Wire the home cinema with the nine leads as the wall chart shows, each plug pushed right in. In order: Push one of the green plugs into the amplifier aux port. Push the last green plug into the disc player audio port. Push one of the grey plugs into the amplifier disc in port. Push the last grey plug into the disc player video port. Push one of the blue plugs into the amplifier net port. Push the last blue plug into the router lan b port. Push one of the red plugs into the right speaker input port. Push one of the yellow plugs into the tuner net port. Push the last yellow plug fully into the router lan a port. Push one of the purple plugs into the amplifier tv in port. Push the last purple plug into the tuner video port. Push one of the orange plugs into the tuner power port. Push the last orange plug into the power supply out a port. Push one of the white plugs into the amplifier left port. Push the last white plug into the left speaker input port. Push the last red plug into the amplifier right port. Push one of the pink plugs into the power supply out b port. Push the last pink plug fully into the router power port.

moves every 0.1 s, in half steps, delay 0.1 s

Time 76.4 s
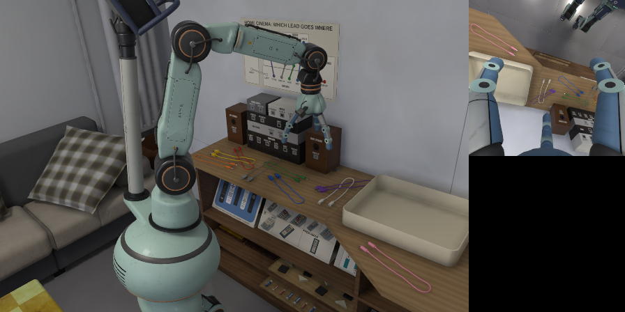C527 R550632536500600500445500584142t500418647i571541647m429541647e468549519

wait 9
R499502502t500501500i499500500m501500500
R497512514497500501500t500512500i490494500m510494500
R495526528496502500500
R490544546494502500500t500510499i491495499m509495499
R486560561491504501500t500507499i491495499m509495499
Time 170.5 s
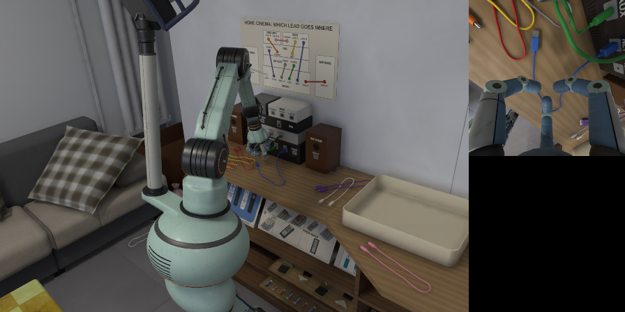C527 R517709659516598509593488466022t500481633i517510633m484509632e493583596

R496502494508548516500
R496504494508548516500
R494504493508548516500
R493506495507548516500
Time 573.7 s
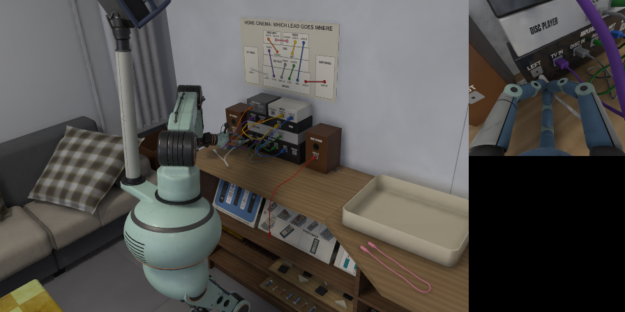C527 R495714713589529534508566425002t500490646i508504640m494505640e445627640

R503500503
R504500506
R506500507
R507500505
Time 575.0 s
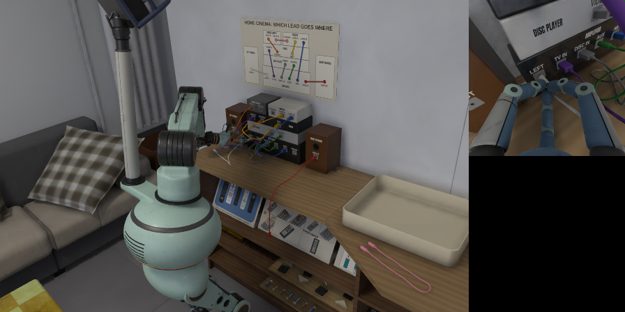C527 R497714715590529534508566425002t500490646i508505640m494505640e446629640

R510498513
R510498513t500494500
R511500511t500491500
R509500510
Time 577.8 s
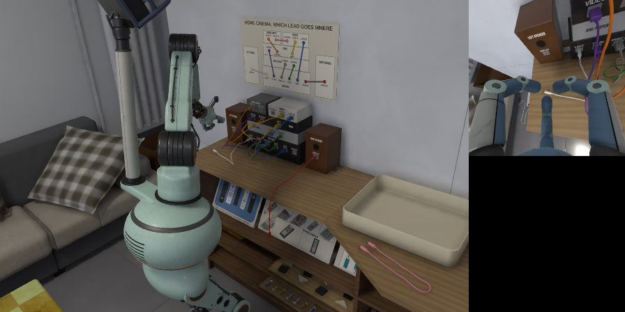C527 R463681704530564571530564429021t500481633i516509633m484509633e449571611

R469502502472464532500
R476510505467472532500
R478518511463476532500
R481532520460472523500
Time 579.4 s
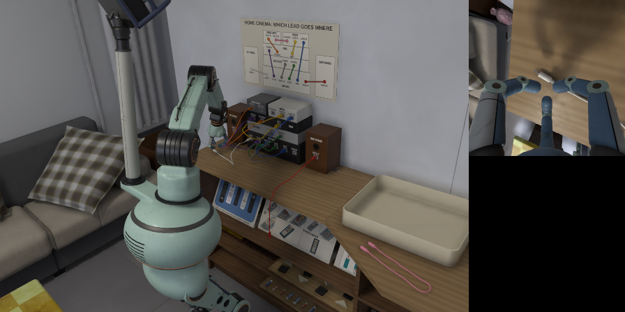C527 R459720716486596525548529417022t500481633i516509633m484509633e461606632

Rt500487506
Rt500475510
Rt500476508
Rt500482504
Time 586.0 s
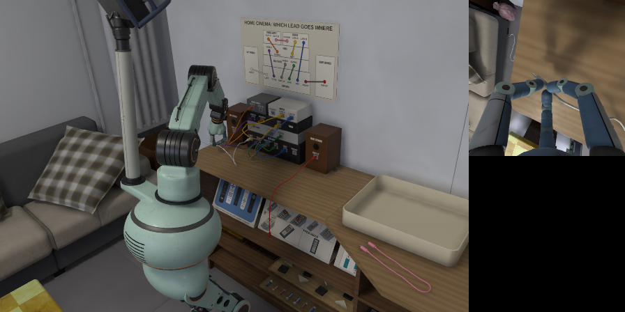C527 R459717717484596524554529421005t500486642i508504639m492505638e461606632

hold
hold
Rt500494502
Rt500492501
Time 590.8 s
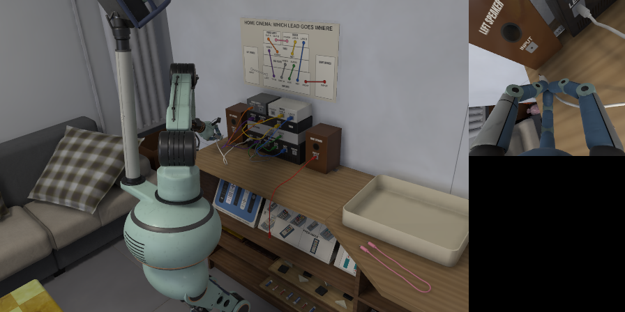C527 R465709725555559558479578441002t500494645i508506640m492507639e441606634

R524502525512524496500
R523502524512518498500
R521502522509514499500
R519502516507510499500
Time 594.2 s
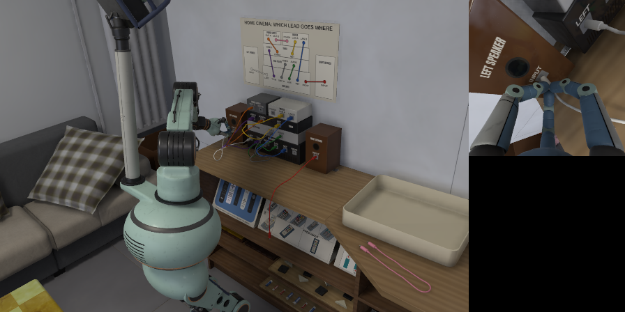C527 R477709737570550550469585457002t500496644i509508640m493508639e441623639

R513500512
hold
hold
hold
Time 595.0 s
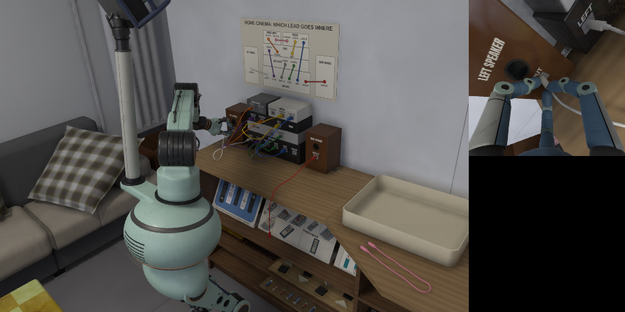C527 R478710738570551550469585457012t500477645i510504638m493504637e442624639

R498484499499498497500
R488472493494494498500t500505497i470488470
R476460484490486494500t500500497i470489471m528488472
R465452475485478490500t500480504i501506496m498506496
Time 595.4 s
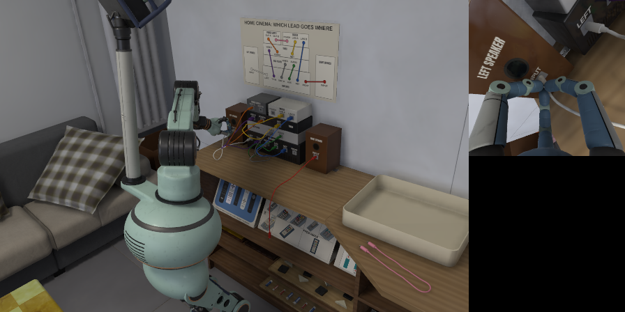C527 R478709737569552550471583453005t500485638i509500637m492500637e442622639

R464450472480470485500t500493498i514513496m487513494
R476472473473464482500t500501496i514512500m486512500
R487476479471462482500t500508493i509508501m492507501
R489478480473462481500i502502501
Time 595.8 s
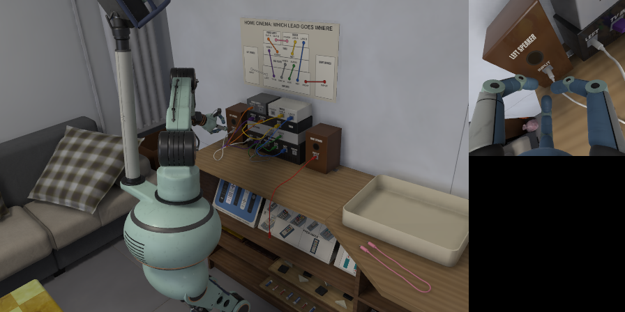C527 R471700732562553557495576435022t500478636i516508632m484508631e441607635

R489478480476462479500
R489478480476462479500
R492478484476460479500
R493482484476460479500
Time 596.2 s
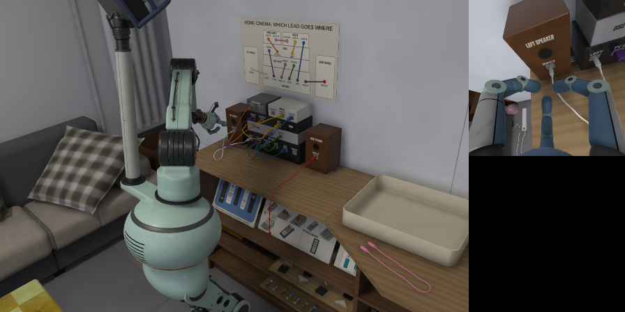C527 R468695727551556565530559425022t500481633i516509632m484510633e444595629

R493482484477460478500
R493484484479460476500
R495484485479460476500
R497484486479460476500
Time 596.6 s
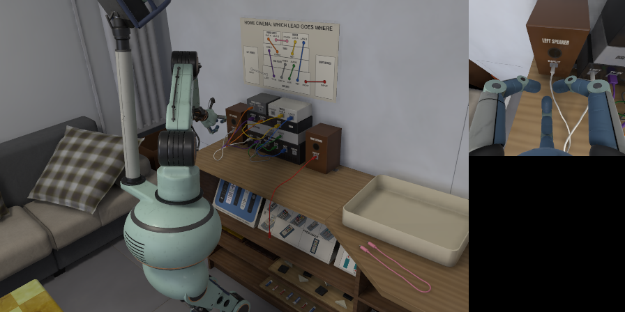C527 R466692724542558569558541430022t500481633i516509632m484510633e446589626

R495484485482460475500
R495484485482460475500
R497482486482460475500
R500482485485460474500
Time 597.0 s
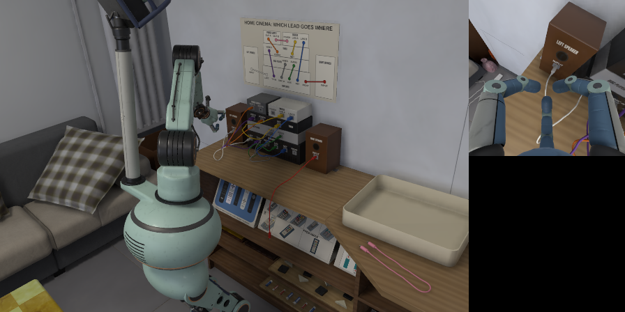C527 R465688721532562572583519447022t500481633i516509632m484510633e449583621

R500482485485460474500
R500482483485460474500
R502484484485460472500
R502482484485460472500
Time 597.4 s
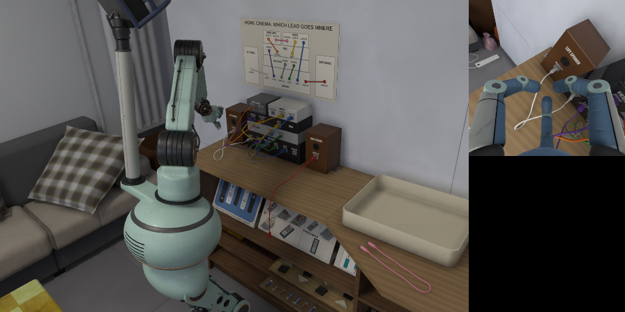C527 R465684718523564573596496473022t500481633i516509632m484510633e452578617

R505482483485460472500
R508480480486460471500
R511476474485460472500
R513474469486462477500
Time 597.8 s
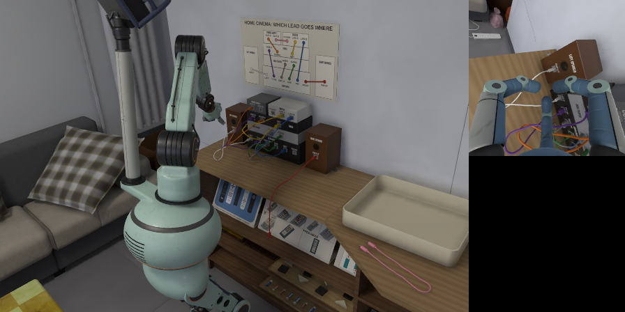C527 R466680712514569571595471509022t500481633i516509632m484510633e456572610

R521472465487476488500
R525472465489490500500
R527472466490498504500
R527474466489500506500
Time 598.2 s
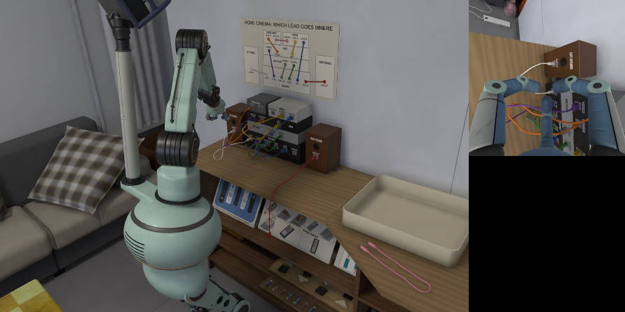C527 R470675706509573567592468522022t500481633i516509632m484510633e458567604

R538470455487500505500
R558462437486500507500
R569460427485492500500
R564468427482476486500
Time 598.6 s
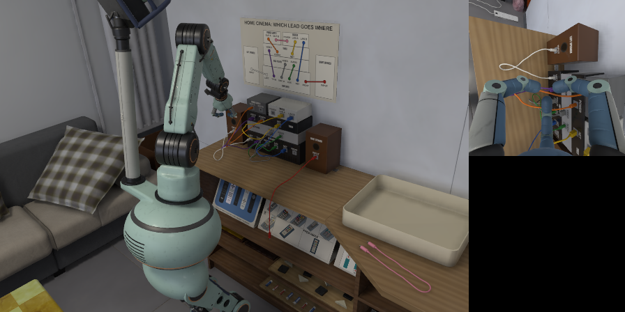C527 R479667694506580560593474526022t500481633i516509632m484510633e461561594

R558480431480466475500
R555488434480462470500
R555496429479464472500
R561502419476466473500
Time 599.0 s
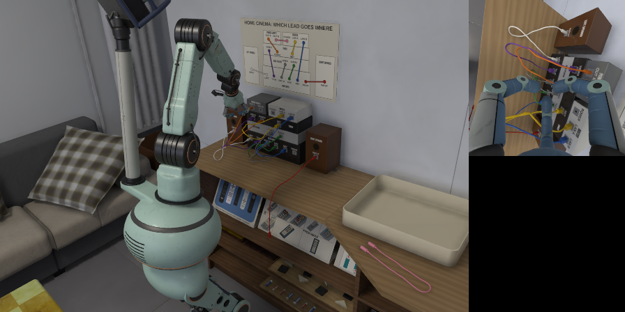C527 R491663679507586551577463552022t500481633i516509632m484510633e463556584

R567510411477472476500
R567518404475478481500
R565524403476486486500
R563530405476490490500
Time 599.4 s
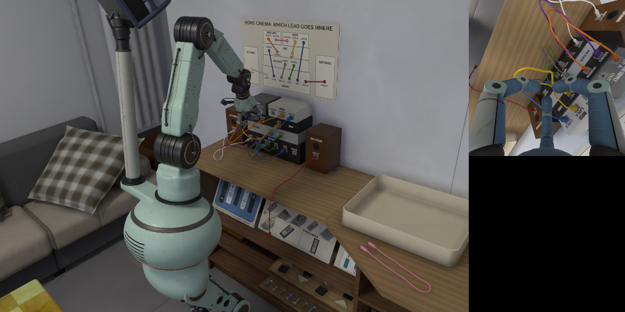C527 R505665659512592538560463571022t500481633i516509632m484510633e464553577

R559538403474492494500
R554548403474496496500
R546560409476502501500
R536570411475506507500
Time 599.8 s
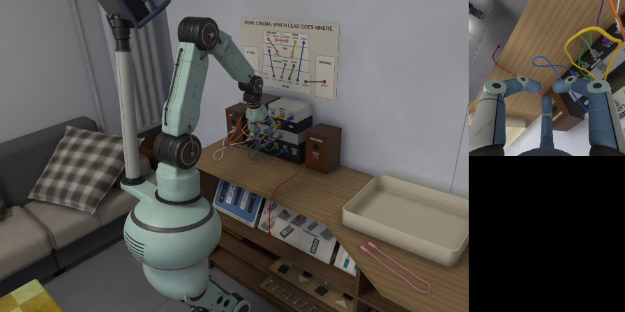C527 R517674638513597522555474579022t500481633i516509632m484510633e468554575

R530578415477510510500
R525584417478512512500
R518586423479514513500
R515586432481514514500
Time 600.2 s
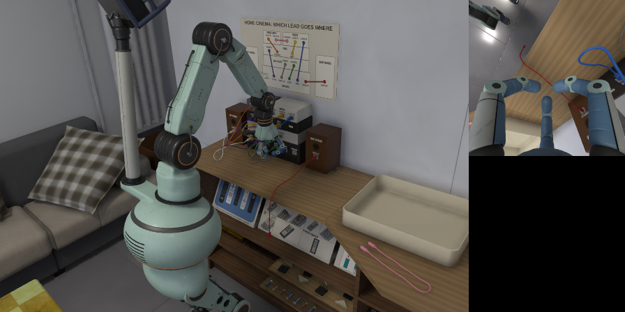C527 R523694617504600503564495577022t500481633i516509632m484510633e481561581

R512584444484512513500
R509580456487510512500
R508568471489506511500
R505560483493504508500
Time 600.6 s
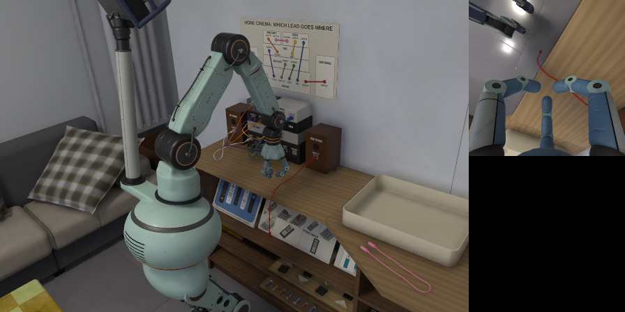C527 R525711607494600493569509572022t500481633i516509632m484510633e494572587

R503550493495502507500
R503534499497500503500
R500522500497498501500
hold
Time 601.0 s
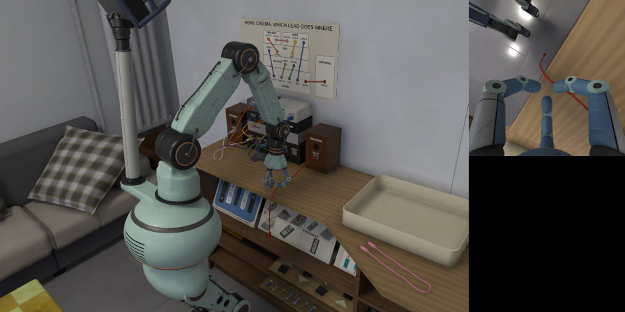C527 R525719605491599490569513571022t500481633i516509632m484510633e499578590

hold
hold
hold
R499510502
R499520502
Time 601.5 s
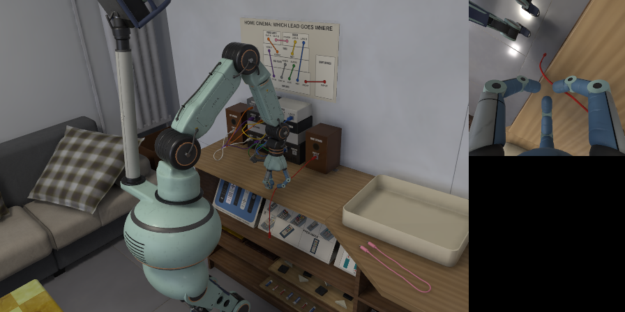C527 R525720606491599490568513572022t500481633i516509632m484510633e500580591

R499526502
R497526501500502500500
R498522499
R498516499
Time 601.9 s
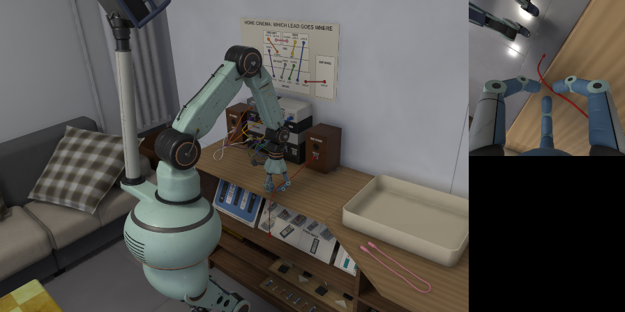C527 R525724606491599490569514571022t500481633i516509632m484510633e502583592

R498508499
hold
R500500500
hold
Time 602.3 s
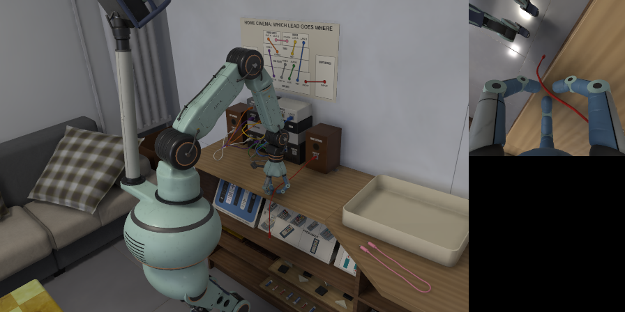C527 R525727606491599490569514571022t500481633i516509632m484510633e503584593

Ri493496502m507496502
hold
Ri493496502m507496501
Ri491495498m509495497
Ri490495496m510494496
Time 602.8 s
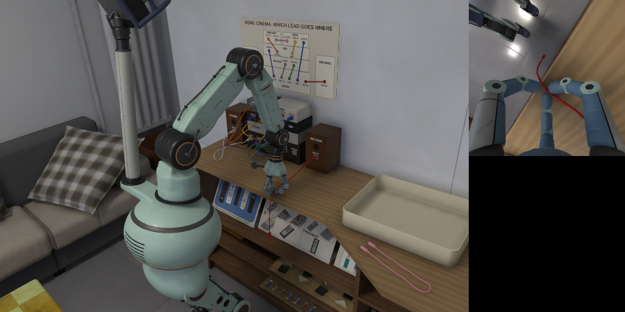C527 R525727606491599490569514571010t500481633i509505634m491505635e503584593

Ri490495495m510494495
Ri489495495m511495495
Ri489496494m511495494
Ri488496493m512496493
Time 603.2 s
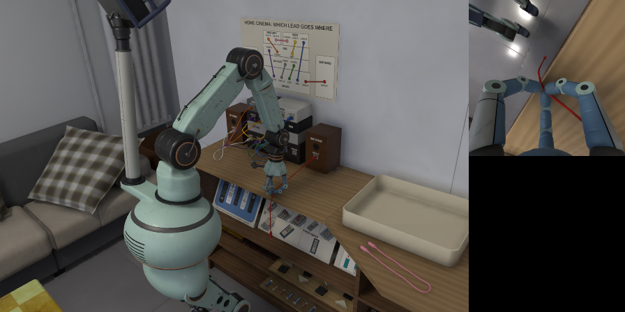C527 R525727606491599490569513571005t500481633i506501635m493501635e503584593

Ri488496492m512496492
Rm512496492
Ri488496492
hold
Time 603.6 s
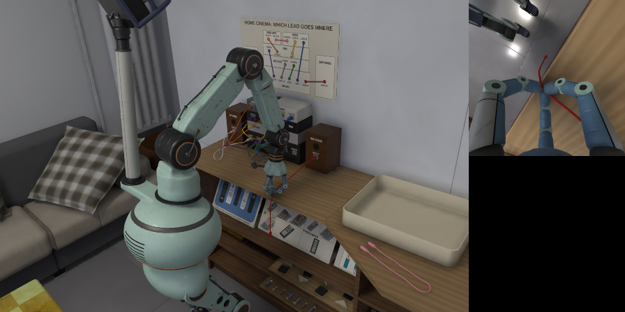C527 R525726606491599490569513571005t500481633i506500634m493500634e503584593

Rm513496492
Ri487496492
R499492497
R502478496499498502500
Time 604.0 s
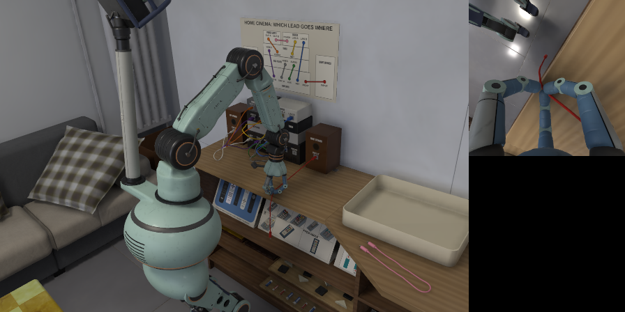C527 R525726606491599490569513571005t500481633i506499634m494500635e503584593

R503462497499496502500
R507448499500496500500i487497491
R512436498500494500500m514498491
R515428500500492500500i486498491m514498491
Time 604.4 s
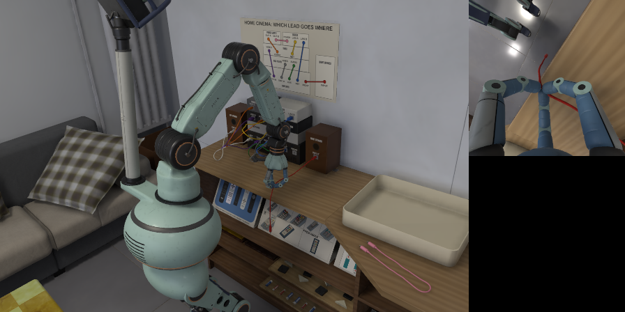C527 R526717606491599490567514573005t500481633i506498634m494498634e500579590

R519424501500490500500
R522422500500488500500
R527422502500486500500
R531426504500484500500
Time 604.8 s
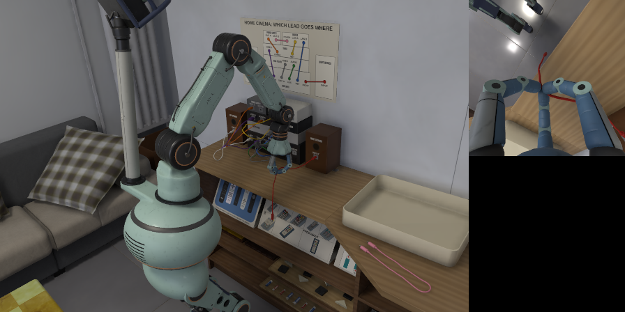C527 R531700606492599490561513578005t500481633i505498634m494498634e493570584

R537432504500482500500
R543434507500478500500
R548438509500474500500
R555442509498470499500
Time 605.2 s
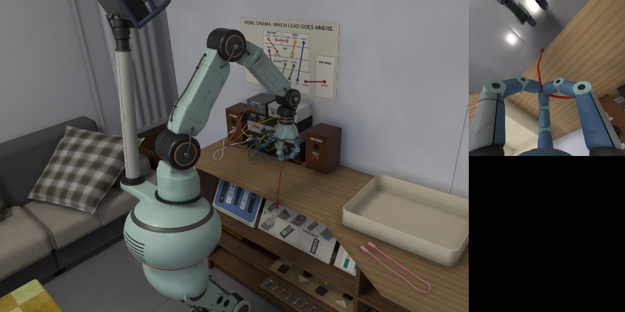C527 R541683607494599489546513588005t500481633i505498634m494498634e489564579

R559448509498468499500
R561452510500464500500
R564458513500460500500
R565464516500458500500
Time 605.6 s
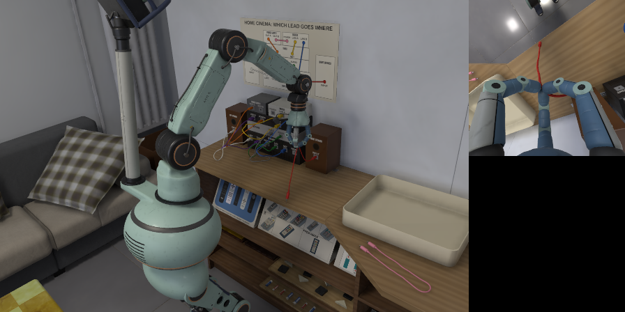C527 R552674609497599488524513596005t500481633i505498634m494498634e490565579

R560472518500458500500
R552480517498462499500
R543486515499468497500
R536490512501472498500
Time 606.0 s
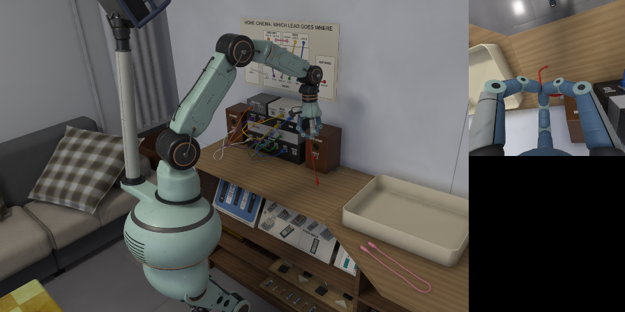C527 R565668612500599486495514599005t500481633i505498634m494498634e495570581

R529492509501478498500
R520494508500484500500
R513496505500490500500
hold
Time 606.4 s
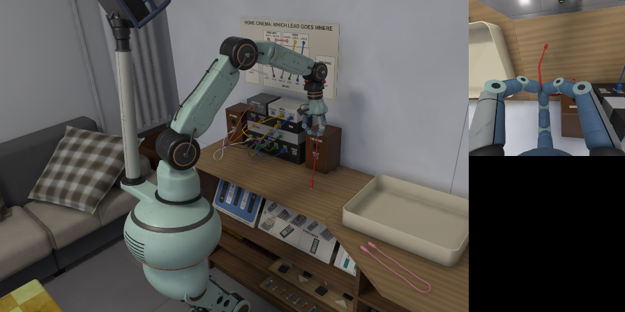C527 R571666614502599487479514597005t500481633i505498634m494497634e499573582

hold
hold
hold
hold
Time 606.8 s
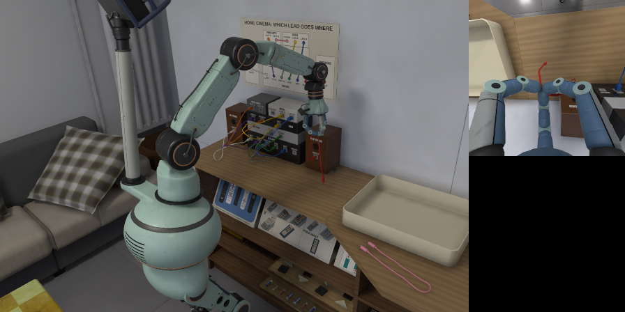C527 R571667614503599487479514597005t500481633i505498634m494497634e499573582

hold
hold
hold
hold
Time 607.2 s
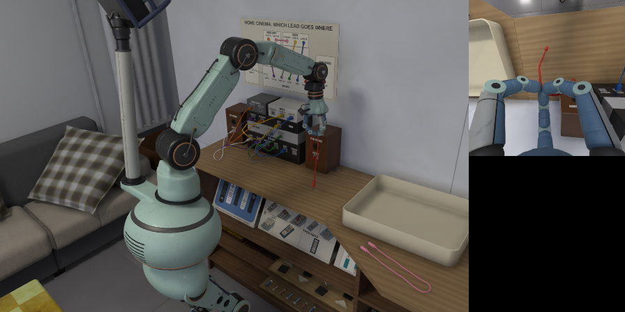C527 R571667614503599487479514597005t500481633i505498634m494497634e499573582

hold
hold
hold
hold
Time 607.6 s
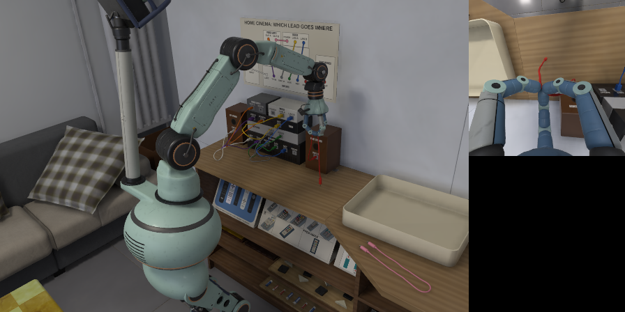C527 R571667614503599487479514597005t500481633i505498634m494497634e499573582

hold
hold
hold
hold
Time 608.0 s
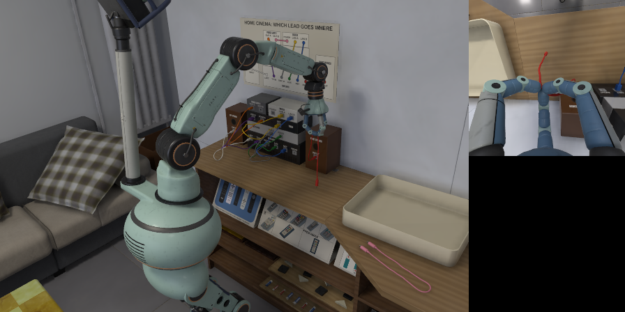C527 R571667614503599487479514597005t500481633i505498634m494497634e499573582

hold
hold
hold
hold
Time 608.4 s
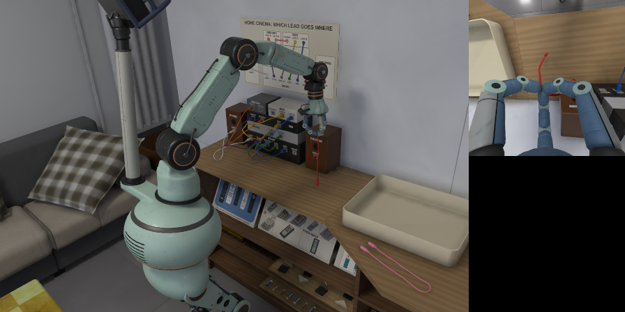C527 R571667614503599487479514597005t500481633i505498634m494497634e499573582

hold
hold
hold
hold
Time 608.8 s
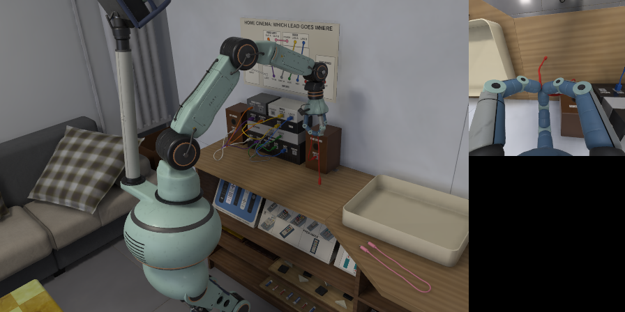C527 R571667614503599487479513597005t500481633i505498634m494497634e499573582

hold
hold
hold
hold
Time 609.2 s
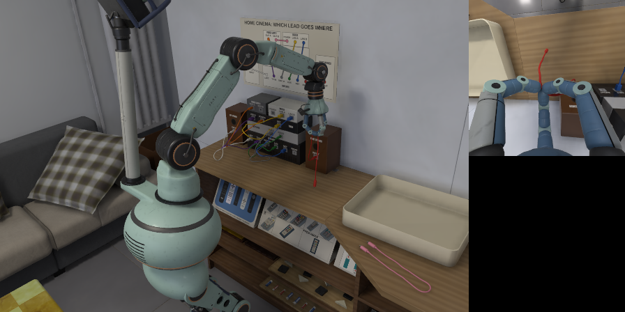C527 R571667614503599487479514597005t500481633i505498634m494497634e499573582

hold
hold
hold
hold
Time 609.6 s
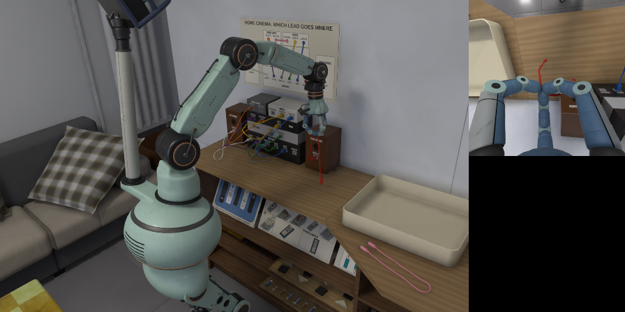C527 R571667614503599487479514597005t500481633i505498634m494497634e499573582

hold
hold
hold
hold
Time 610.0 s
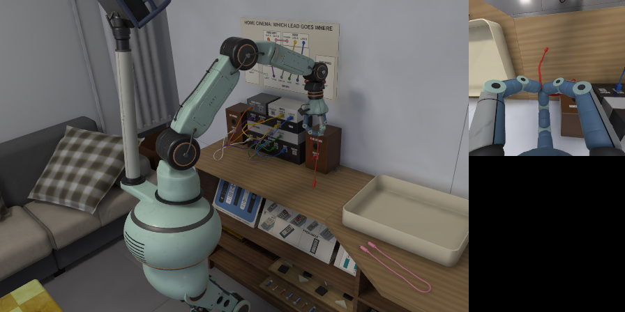C527 R571667614503599487479514597005t500481633i505498634m494497634e499573582

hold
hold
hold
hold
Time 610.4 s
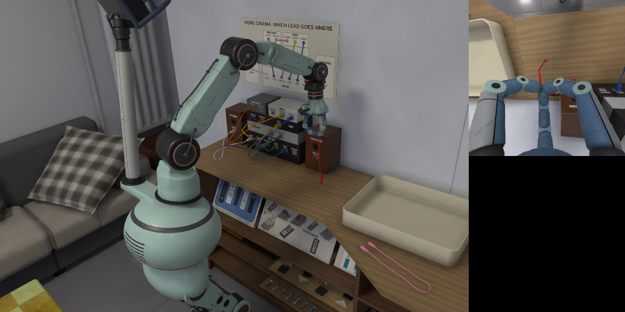C527 R571667614503599487479513597005t500481633i505498634m494497634e499573582

R501508503498494499500
R503516503498486499500
R500528504496476498500
R498536504497470497500
